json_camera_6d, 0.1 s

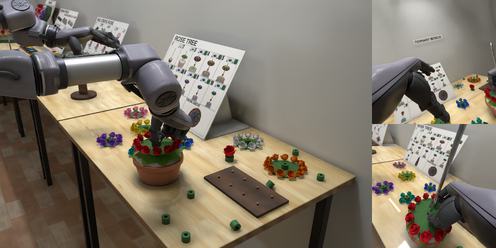R -67 42 841, -32 78 54, 57 -29 77, 4, tips 14 34 123, 22 60 125, 5 45 63, -12 43 56, -28 41 51. L -240 -185 976, 65 75 15, -74 66 -12, 96, tips 15 12 123, 26 -105 124, 5 -106 125, -16 -106 122, -40 -102 103. Base. Camera 468, 0 -92 -39
{"right": {"position": [-0.067, 0.042, 0.841], "rotation": [-0.757, -0.552, 0.348, 0.567, -0.293, 0.770], "gripper": 0.004, "thumb": [0.014, 0.034, 0.123], "index": [0.022, 0.060, 0.125], "middle": [0.005, 0.045, 0.063], "ring": [-0.012, 0.043, 0.056], "little": [-0.028, 0.041, 0.051]}, "left": {"position": [-0.240, -0.185, 0.976], "rotation": [0.187, 0.033, -0.982, -0.739, 0.664, -0.118], "gripper": 0.096, "thumb": [0.015, 0.012, 0.123], "index": [0.026, -0.105, 0.124], "middle": [0.005, -0.106, 0.125], "ring": [-0.016, -0.106, 0.122], "little": [-0.040, -0.102, 0.103]}, "base": [0.000, 0.000, 0.000]}

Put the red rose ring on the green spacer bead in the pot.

{"right": {"position": [-0.067, 0.042, 0.840], "rotation": [-0.757, -0.553, 0.348, 0.567, -0.292, 0.770], "gripper": 0.004, "thumb": [0.015, 0.033, 0.123], "index": [0.022, 0.060, 0.125], "middle": [0.005, 0.045, 0.063], "ring": [-0.012, 0.043, 0.056], "little": [-0.028, 0.041, 0.051]}, "left": {"position": [-0.240, -0.185, 0.976], "rotation": [0.187, 0.033, -0.982, -0.739, 0.664, -0.118], "gripper": 0.096, "thumb": [0.015, 0.012, 0.123], "index": [0.026, -0.105, 0.124], "middle": [0.005, -0.106, 0.125], "ring": [-0.016, -0.106, 0.122], "little": [-0.040, -0.102, 0.103]}, "base": [0.000, 0.000, 0.000]}
